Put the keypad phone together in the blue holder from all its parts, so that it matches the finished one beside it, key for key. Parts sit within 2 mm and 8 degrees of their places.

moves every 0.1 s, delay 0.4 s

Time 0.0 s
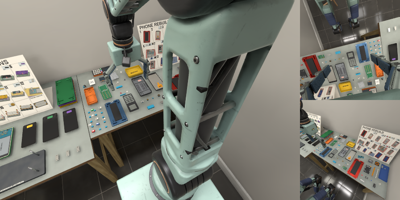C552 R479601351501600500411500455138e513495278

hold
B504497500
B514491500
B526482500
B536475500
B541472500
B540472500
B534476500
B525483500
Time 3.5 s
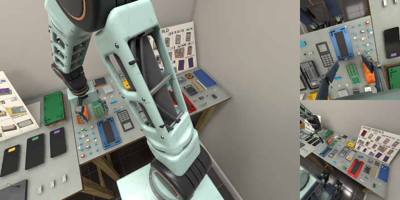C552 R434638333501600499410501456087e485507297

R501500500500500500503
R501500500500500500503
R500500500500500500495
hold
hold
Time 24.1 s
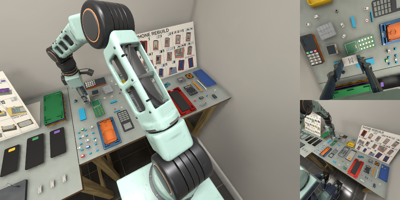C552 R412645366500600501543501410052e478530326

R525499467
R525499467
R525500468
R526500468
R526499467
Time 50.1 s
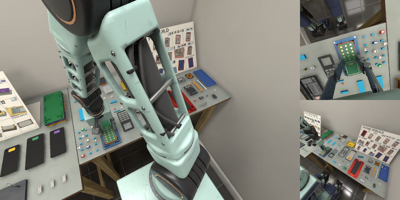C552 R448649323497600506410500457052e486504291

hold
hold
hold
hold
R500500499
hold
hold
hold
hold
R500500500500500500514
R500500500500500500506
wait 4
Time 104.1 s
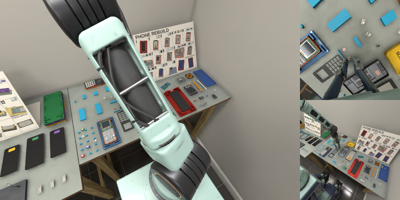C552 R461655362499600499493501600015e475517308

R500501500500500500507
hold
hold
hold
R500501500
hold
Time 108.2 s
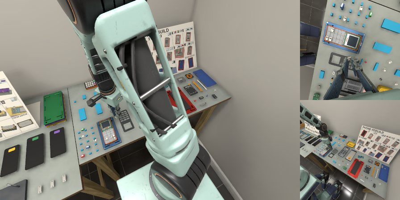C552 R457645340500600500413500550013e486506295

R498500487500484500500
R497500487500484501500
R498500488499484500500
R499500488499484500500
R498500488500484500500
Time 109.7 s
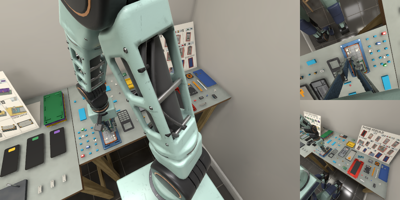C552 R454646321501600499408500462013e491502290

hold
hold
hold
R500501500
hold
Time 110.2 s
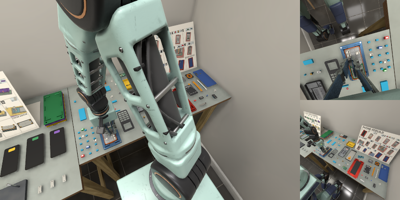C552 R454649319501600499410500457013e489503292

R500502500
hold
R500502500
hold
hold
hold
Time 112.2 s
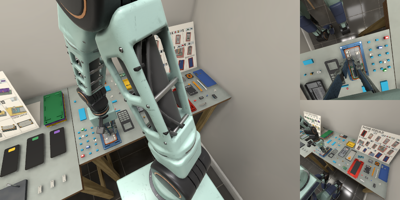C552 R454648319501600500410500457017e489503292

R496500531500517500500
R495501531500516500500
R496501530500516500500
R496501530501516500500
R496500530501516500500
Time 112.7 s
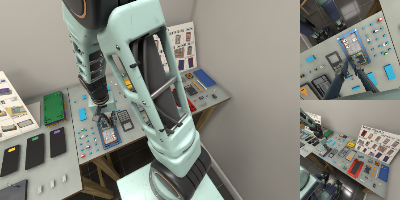C552 R453646330500600499403500475017e488504294

R496500530501516500504
R496500531500516500500
R496501531500516500500
R497501531501516500500
R496501529501516501500
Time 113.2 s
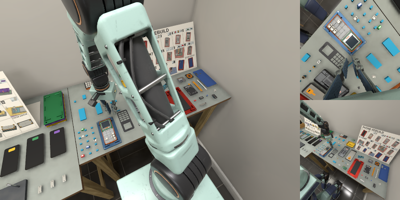C552 R450646348501600499400501509018e484509302

R496500530501516501500
R496500530500516500500
R496500530500516500503
R496500530501516500500
R497500530501516500500
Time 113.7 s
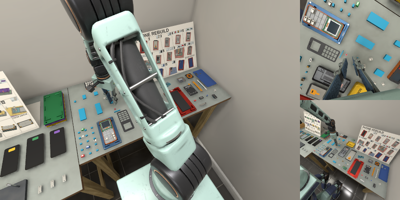C552 R448646365500600499408500538021e479515309

R496501530501516500495
R496501531500516500500
R496500531500516500497
R496500531501516500500
R497501531501516500500
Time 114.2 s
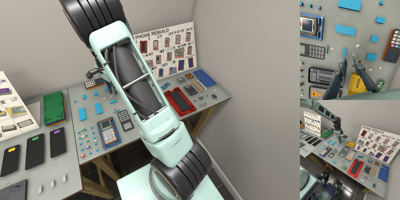C552 R446646381500600499423501564024e475523316

R496502531501516501500
R497503530501515501500
R497509521501512500500
R499515512500507500500
R499515506
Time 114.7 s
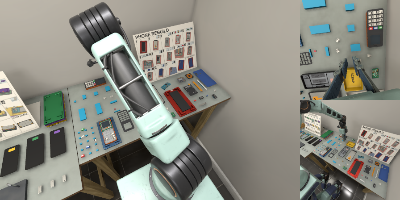C552 R444647398500600499446501584021e471534325

R499512502
R499507500501500500500
hold
hold
hold
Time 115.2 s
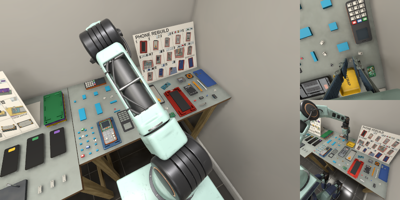C552 R443652406500600499459501591021e470545332

hold
R500500500500498500500
R500501501500497500500
R500502501500496500500
hold
R500502500
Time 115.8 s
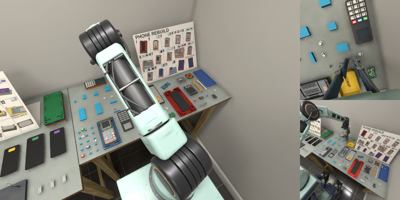C552 R442654406500600499459500591021e469546332

R500502500
R500502500
hold
hold
R500500500500500500489
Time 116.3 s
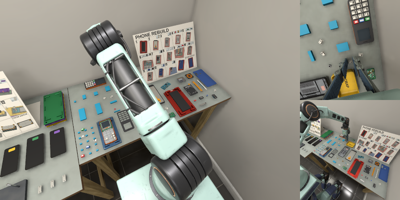C552 R442655407500600499455500589021e470546332

hold
hold
hold
hold
R500500500500500500496
hold
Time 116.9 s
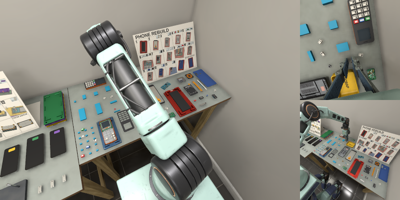C552 R442655407500600499455500590014e470546332

hold
R500494500
R500487500
R501479497500498500500
R501476492500496500500
R501483481500492500500
R501493471500487500500
R502499465499485500500
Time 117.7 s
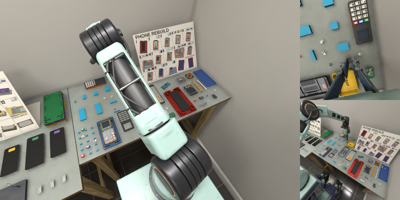C552 R443651406500600500455500589013e470545332

R503499464499484499500
R503500465499484499500
R503500464499484500500
R503500465500484500500
R502500464500484500500
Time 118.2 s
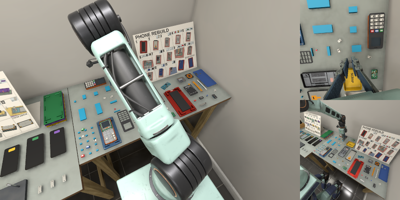C552 R443645395499600500440500580013e472532323

R502501464499485499500
R503501465499485499500
R503500465499484500500
R504499465499484500500
R503499464499484500500
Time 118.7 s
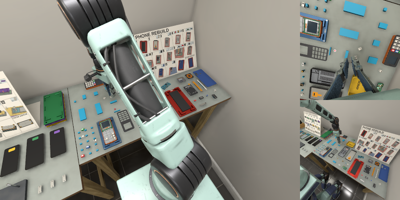C552 R445645374500600500417500556013e475520313

R502500464500484500500
R502500464500484500500
R503500464499484499500
R503500464499484499500
R502501465500484500500
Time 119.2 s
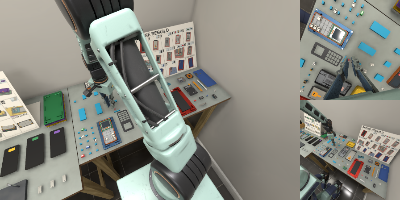C552 R447645354500600500404500529013e480512305

R503500464500484500500
R503500465499485500500
R503500465499485500500
R502500465499484500500
R502500465500484500500
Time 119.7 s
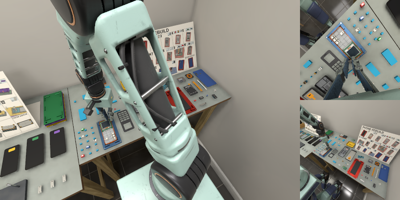C552 R448645335500600500400500499013e484506296

R503501465500485500500
R502501470499486500500
R501502477499489499500
R501506487499494499500
R501509494
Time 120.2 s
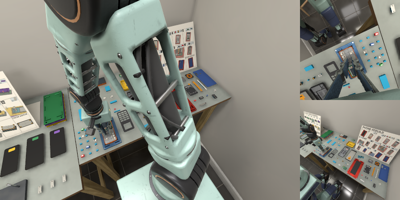C552 R450646315500600500405500469013e488502288

R500506499
hold
hold
hold
hold
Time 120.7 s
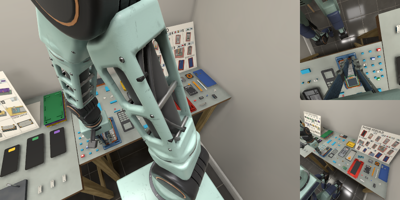C552 R451648307501600499410501457013e488502285

R500501500
R500502500
R500502500
R500502500
hold
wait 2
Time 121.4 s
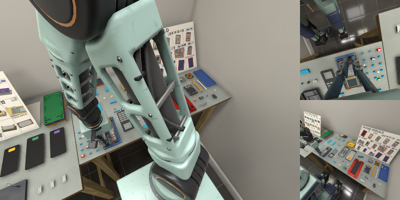C552 R450649307501600499410500457013e487502286

hold
hold
hold
R500501500
hold
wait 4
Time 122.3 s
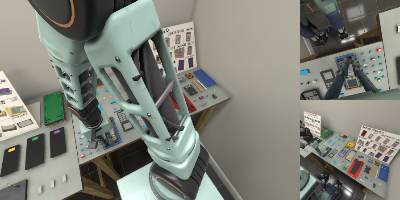C552 R450649307501600499410500457013e487502286

hold
R500500500500500500514
R500500500500500500504
hold
hold
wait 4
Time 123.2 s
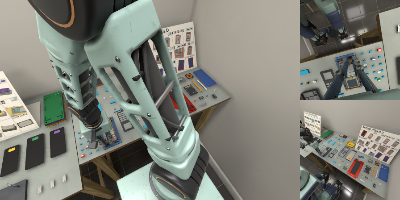C552 R450649307501600499410500457018e487502286

R500494500
R501488502
R509487508
R519490515500502500500
R527495521500503500500
R532499525500503500504
R534500527500504500500
R535500527500504500500
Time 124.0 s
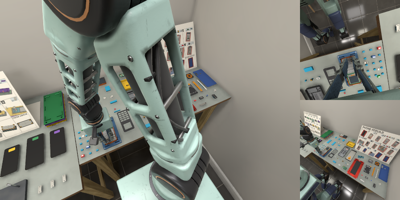C552 R453645309501600499410500457018e491501285

R535500527501503499497
R535500528501503499500
R534501528500504499500
R534501527500504500500
R534501527501504500500
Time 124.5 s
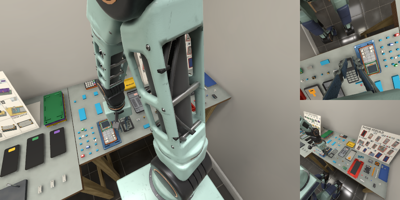C552 R471644323500600499407499464022e499499288

R534500527501504499500
R534501528501503499500
R535501528500503499504
R535501527500504499500
R534502527501504499500
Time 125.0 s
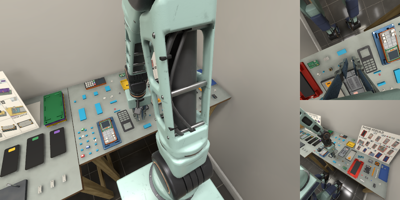C552 R489644338499600499404499470019e504500294

R530504524501504500500
R524506520500503500504
R517506515500502499497
R510505509
R505502504
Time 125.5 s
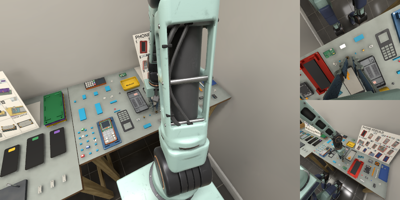C552 R508645353500600499403500477020e510502303

hold
hold
hold
hold
hold
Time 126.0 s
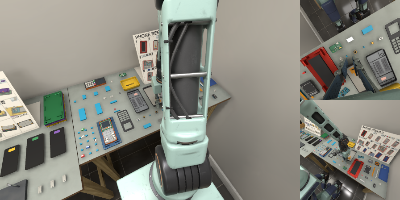C552 R515648359500600499402500479020e512505309

R501501501500503500500
R502501501500505500500
R503502501500509500500
R505502501500512500500
R506503501500514500500
R506503501500514500500
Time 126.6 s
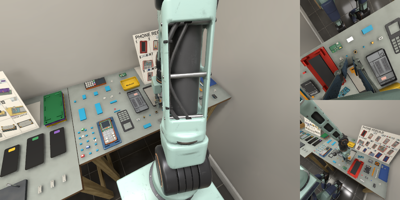C552 R515648359501600499402501480020e512505309

R506503502500515500500
R507502502500515500500
R506502502500515500500
R506502502500515500500
R506503501500515500500
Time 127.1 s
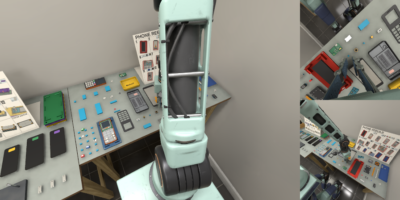C552 R517649359500600499400500502020e511506311

R507503501501515500500
R507503501501515500500
R506503501500515500500
R505504502500514500500
R504505502500512500500
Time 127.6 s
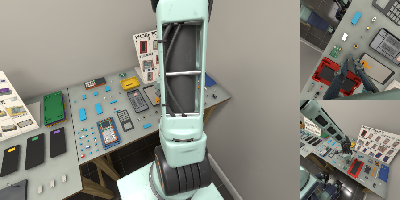C552 R521650360500600499405500531020e511508313

R503506501500507500500
R502507500500503500500
R501506500
R500504500
hold
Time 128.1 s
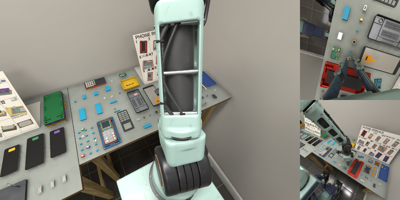C552 R524652361500600500416500555020e510509315

hold
hold
hold
R501501499500500500490
hold
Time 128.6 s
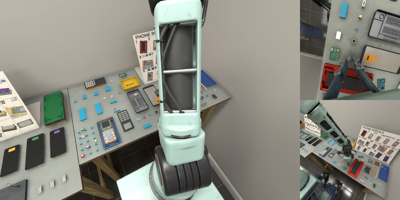C552 R524655361500600500418500557020e510510317

hold
hold
hold
hold
hold
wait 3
